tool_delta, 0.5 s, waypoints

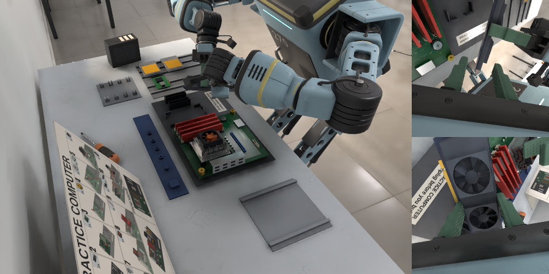R -14 627 964, -6 74 -67, -9 -67 -74, 54. L 32 575 885, 2 70 71, 1 -71 70, 42. Base. Camera 732, -1 66 75, 100 2 0

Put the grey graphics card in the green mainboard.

R505514512494504491486 L511501519500500500499
